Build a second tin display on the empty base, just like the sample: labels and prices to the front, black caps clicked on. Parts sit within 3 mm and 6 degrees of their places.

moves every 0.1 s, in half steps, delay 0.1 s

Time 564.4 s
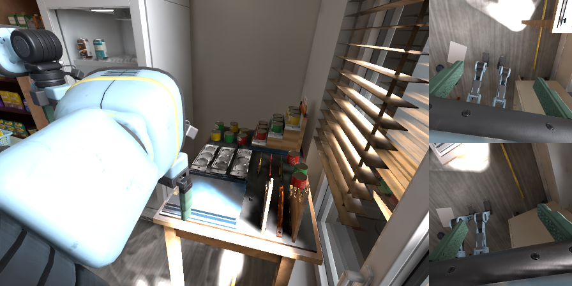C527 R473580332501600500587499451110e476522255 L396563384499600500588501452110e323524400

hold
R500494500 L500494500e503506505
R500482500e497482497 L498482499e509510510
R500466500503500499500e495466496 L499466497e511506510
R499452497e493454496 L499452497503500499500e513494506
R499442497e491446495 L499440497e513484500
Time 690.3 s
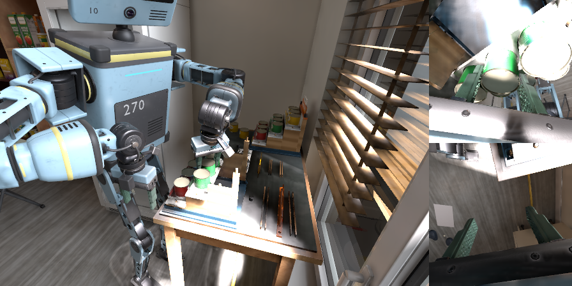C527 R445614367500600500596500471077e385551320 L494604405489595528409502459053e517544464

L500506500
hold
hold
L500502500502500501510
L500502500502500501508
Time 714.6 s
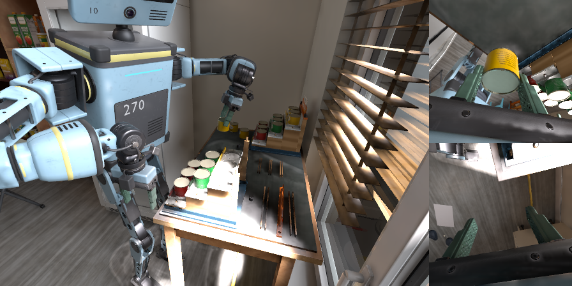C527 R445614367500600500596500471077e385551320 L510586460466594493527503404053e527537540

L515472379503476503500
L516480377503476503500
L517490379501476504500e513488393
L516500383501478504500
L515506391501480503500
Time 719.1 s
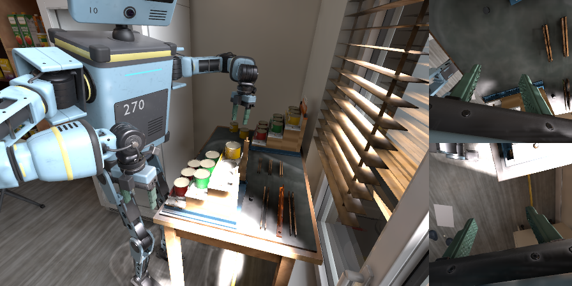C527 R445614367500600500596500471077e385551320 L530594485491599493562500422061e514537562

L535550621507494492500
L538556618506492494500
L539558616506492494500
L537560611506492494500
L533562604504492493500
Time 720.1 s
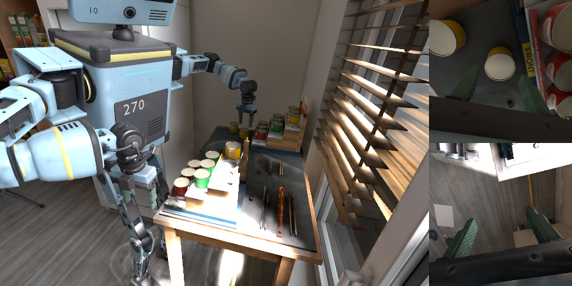C527 R445614367500600500596500471077e385551320 L544617530500600500569500428061e493538581

hold
hold
hold
L499520497
L497542497
L498550499501502503500
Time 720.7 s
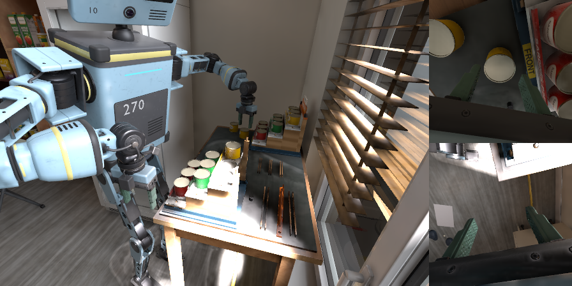C527 R445614367500600500596500471077e385551320 L544621529500600500570500428061e494539581

L500544500
L501532498500500500500
L500518500
L499508502
L500502500
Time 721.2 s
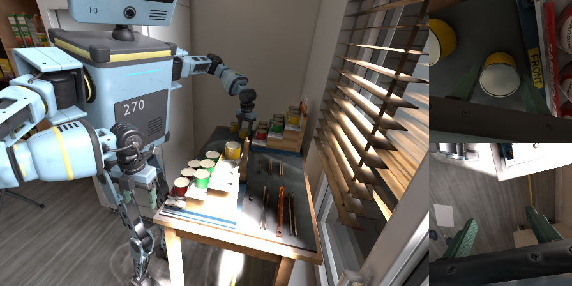C527 R445614367500600500596500471077e385551320 L544629530499600500569501428061e496540579

hold
L500500500500500500460
L500500500500500500460
L500500500500500500460
L500500500500500500490
L500498500500500500490
L500488500500500500490
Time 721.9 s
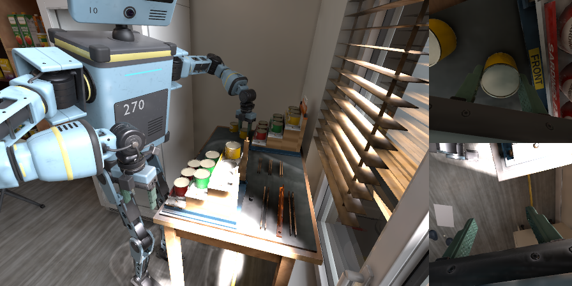C527 R445614367500600500596500471077e385551320 L544629530499600500569501428053e496540579

L500474500
L500458500
L500452500
L500468500
hold
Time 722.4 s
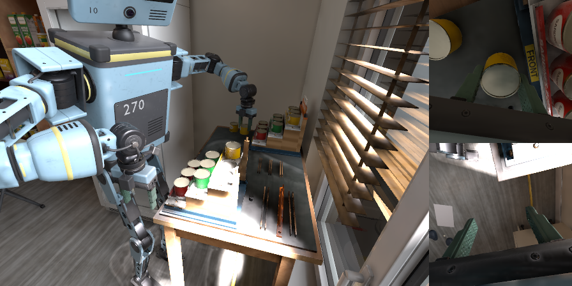C527 R445614367500600500596500471077e385550320 L544620530499600500569501428053e494538581

hold
hold
L494472487
L489442471501500498500
L484420448
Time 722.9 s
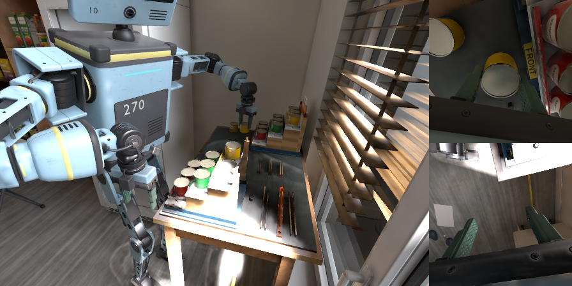C527 R445614367500600500596500471077e385551320 L543616528500600500569500428053e493538581

L480414428501500498500
L477420410499502497500
L478432396
L477444387
L476452384498500499500
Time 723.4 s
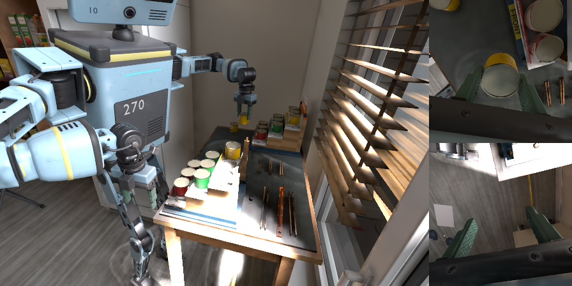C527 R445614367500600500596500471077e385551320 L538595505502600500569499427053e505538572

L476456382e573494421
L472458381498498499500
L470458382499498497500
L467462384
L467460384499498497500e554482389
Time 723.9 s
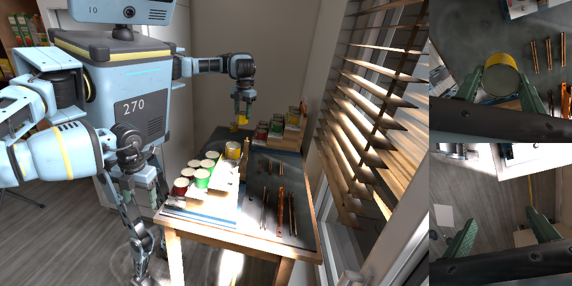C527 R445614367500600500596500471077e385550320 L530584474504600500569497428053e523537547

L467462384e544478386
L465466383496500499500e533480382
L464466380496500499500e522480379
L464474380499500497500e512480375
L465478379499500497500e502482374
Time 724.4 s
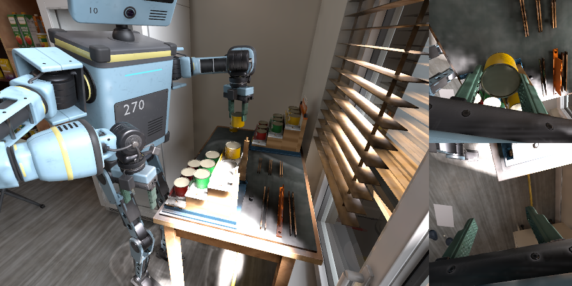C527 R445614367500600500596500471077e385550320 L520574438506600498570495429053e531531514

L467488379497500497500e493486377
L471498379497500497500e483490380
L476512382499500496500
L480524390499500496500
L488530416
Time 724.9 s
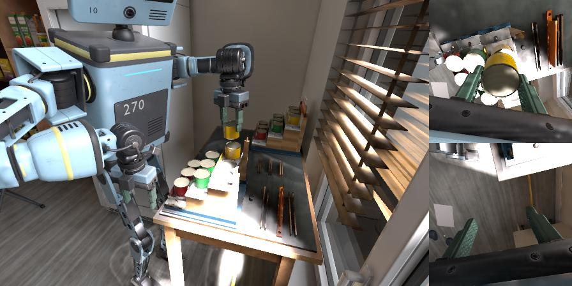C527 R445614367500600500596500471077e385550320 L513574409508600498570493429053e526529481

L495528446497500497500
L500518475
hold
hold
L502500501
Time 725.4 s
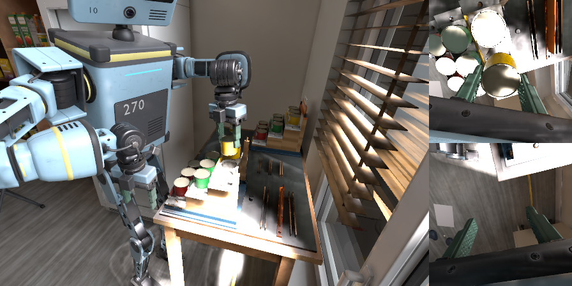C527 R445614367500600500596500471077e385550320 L512579399510599497570491429053e524531475

L503502499
L503520499
L503538499
L502544501
L503538499
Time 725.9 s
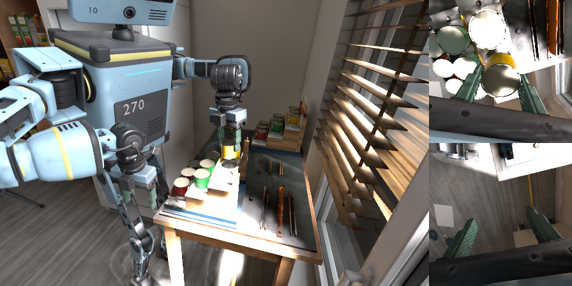C527 R445614367500600500596500471077e385551320 L512584398510599497570491429053e524535475

L500528500
L498518499
L497510501501500503500
L497508501501500504500
L498506499502500507500e500500500
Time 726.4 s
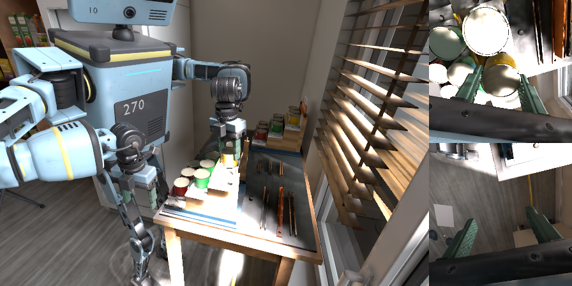C527 R445614367500600500596500471077e385550320 L512590399509600498570492429053e524538475

L500508500503500511500e499502497
L503508499503500511500
L504508499503500509500
L501506498
hold
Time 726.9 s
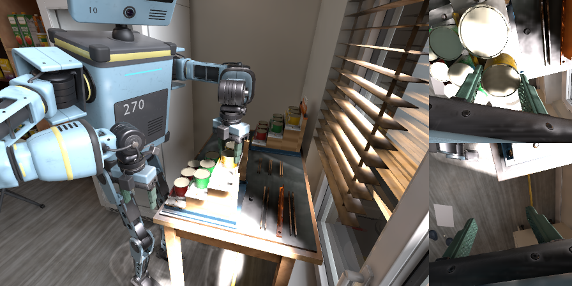C527 R445614367500600500596500471077e385550320 L513592398500600500571500429053e523539474

L500502500
hold
L500502500499500502510
L500502500499500502508
hold
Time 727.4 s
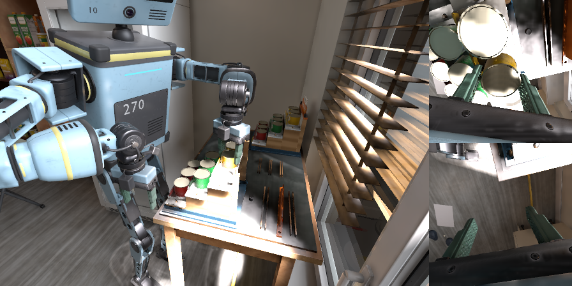C527 R445614367500600500596500471077e385550320 L513593398500600500571500429061e523540474

hold
L500494500
L500466500
L501442503
L502450520500498500500
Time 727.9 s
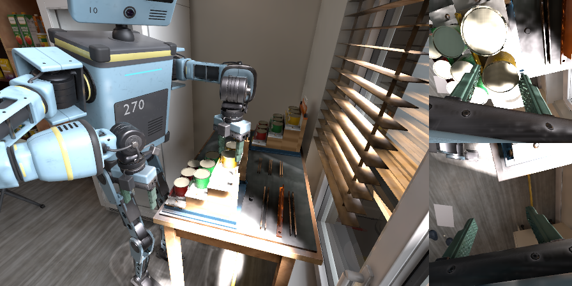C527 R445614367500600500596500471077e385550320 L513586398500600500571500429061e523537475

L506476540500496500500
L512492571500492500500
L515496600500488500500e533498596
L518500618500486500500e531498616
L518504624500486500500e522502623
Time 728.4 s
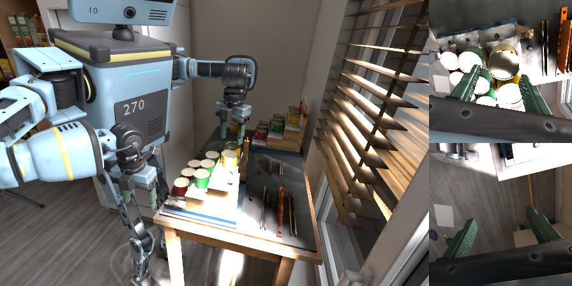C527 R445614367500600500596500471077e385551320 L516583423500600499577499436061e530535495

L519506627500486500500
L518510628501484503500
L516514628501482503500
L514516627502482501500
L514520627503480499500
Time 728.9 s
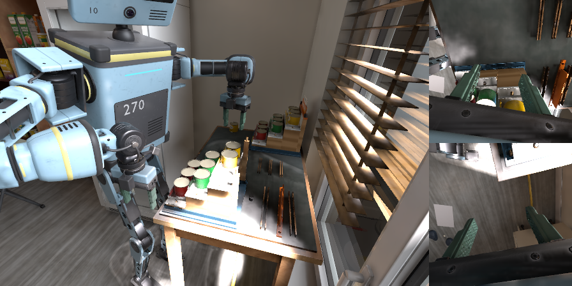C527 R445614367500600500596500471077e385551320 L520586453500600499585499448061e530538530

L512524627504478499500e456502626
L511526626502474501500e443498626
L509526625502472501500
L509530625501472503500
L512532622500474500500
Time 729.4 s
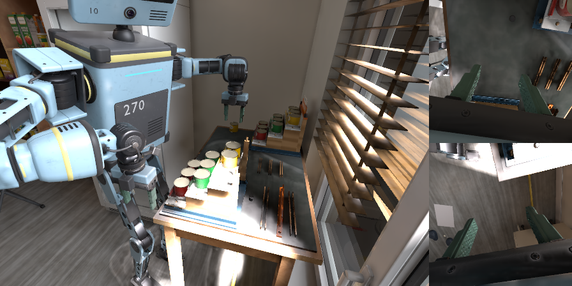C527 R445614367500600500596500471077e385551320 L523593487500600500595500469061e513539564

L514540621500478500500
L514542621500480500500
L517544620502482501500
L517544620502484501500
L517546620501484498500
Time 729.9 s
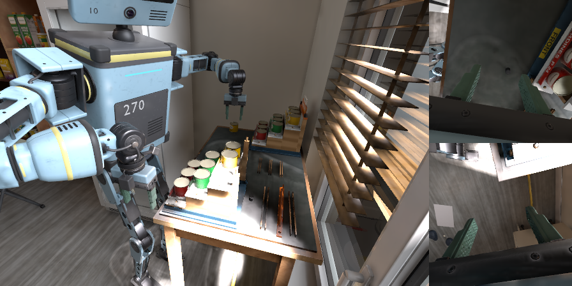C527 R445614367500600500596500471077e385551320 L527604520499600499599501487061e487536584

L516546617501482498500e428488531
L516546615503482499500e442492523
L516542609501484498500e453492516
L511534586500488500500
L507522559502490501500
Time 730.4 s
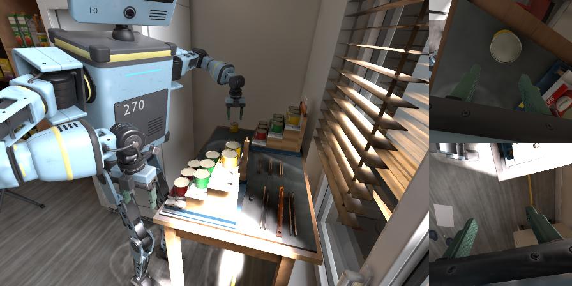C527 R445614367500600500596500471077e385551320 L531616549500600499600500502061e472533591

L502512530
L501504509
hold
hold
L499520497
L497542497
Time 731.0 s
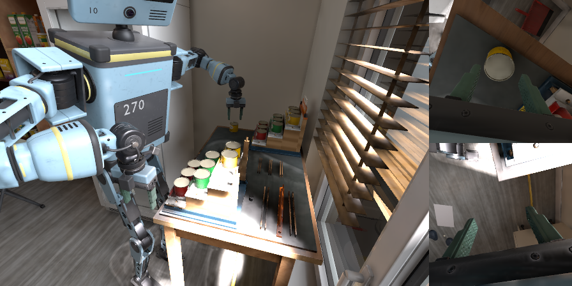C527 R445614367500600500596500471077e385551320 L531617553500600500600500505061e472532591

L498550499
L500544500
L500532500
L500518500
L498508499
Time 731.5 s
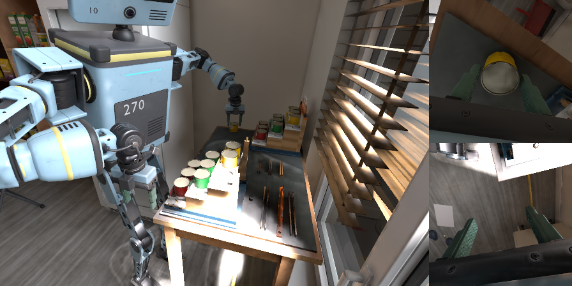C527 R445614367500600500596500471077e385551320 L531628553500600500600500505061e477533589

hold
hold
L500500500500498500460
L502500501500498500460
L502500501500500500460
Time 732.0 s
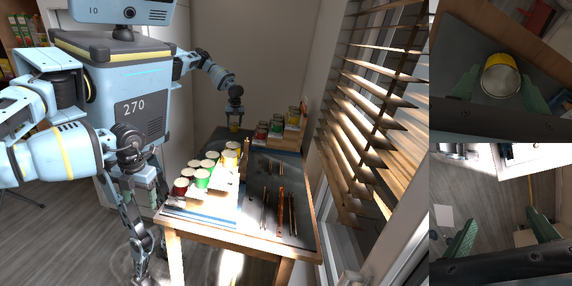C527 R445614367500600500596500471077e385551320 L531629552500600500600500505053e477533589

L500500500500500500490
L500498500501500498490
L500488500501500498490
L500474500
L500460500e478500508
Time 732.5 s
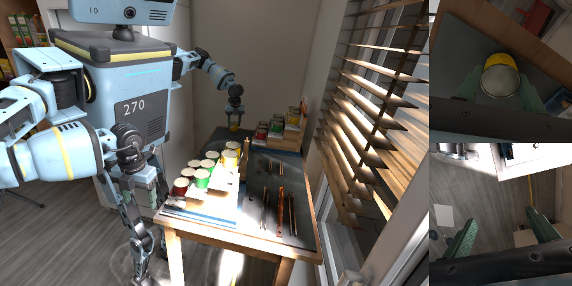C527 R445614367500600500596500471077e385551320 L531626552501600501600499505053e475533590

L500452500
L500468500
L500490500499500502500
hold
hold
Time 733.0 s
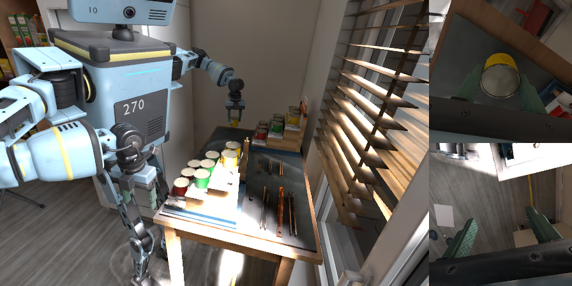C527 R445614367500600500596500471077e385550320 L531620552500600500600500505053e472533591

L496482473500506500500
L493462445500514500500
L493448415502520501500
L493442396502524501500
L492444386501524503500
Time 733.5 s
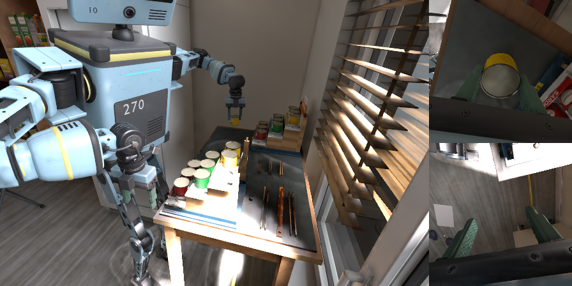C527 R445614367500600500596500471077e385550320 L529610536500600501600500492053e478533589

L491448381499522504500
L492452379499522504500
L490454379499520504500
L489458376499518504500
L489458376499518504500e598510417
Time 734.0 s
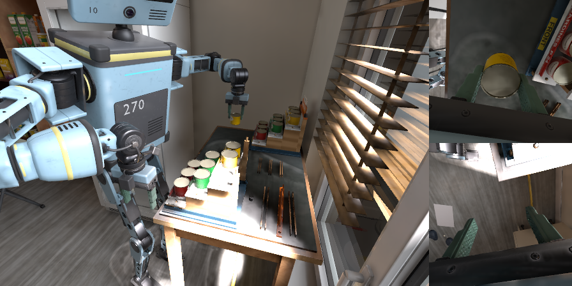C527 R445614367500600500596500471077e385550320 L527597503497600501596503472053e502538575

L488458378499520504500
L486456379499520504500
L484456379498520506500
L484456377498520506500
L486456377499522504500e555484379
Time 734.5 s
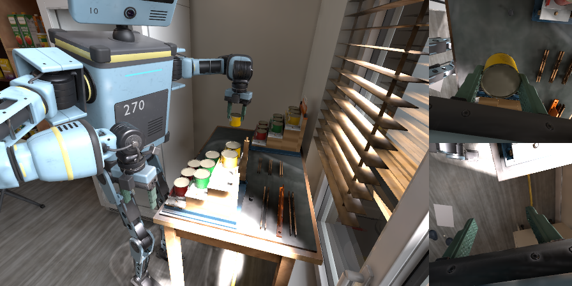C527 R445614367500600500596500471077e385551320 L523585471493600502589507455053e524538546

L486456377497524501500e543478377
L486460379497522501500e531478375
L486464379499522502500e521480374
L484464379499520502500
L480468377500518500500
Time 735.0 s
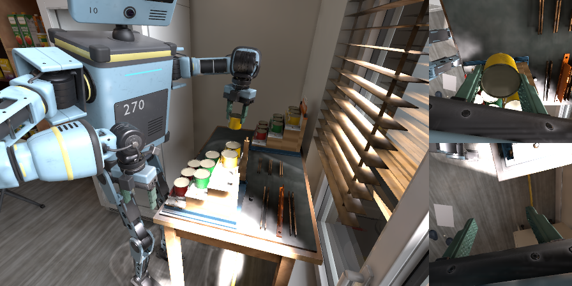C527 R445614367500600500596500471077e385550320 L519575437492600503578508438053e532532511

L479476375498514499500
L477484374499510497500
L476496376498506499500
L474506375498506499500
L475522380499506502500e449500388
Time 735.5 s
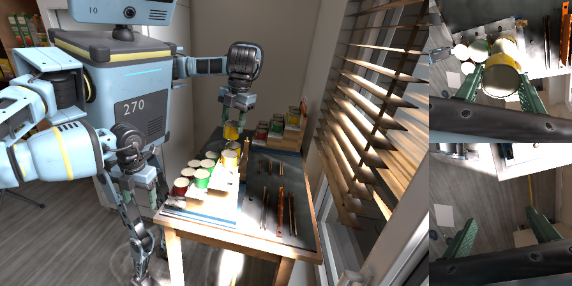C527 R445614367500600500596500471077e385551320 L513571403492600504571508431053e524530477

L476534389499504502500
L482534414497504503500
L487528443
L498516474497502501500
L503506492
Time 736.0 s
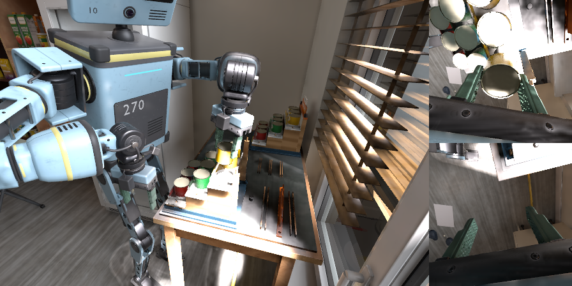C527 R445614367500600500596500471077e385551320 L508578383490599504568510428053e513532458

hold
hold
L502520501
L503540499499498497500
L503546499
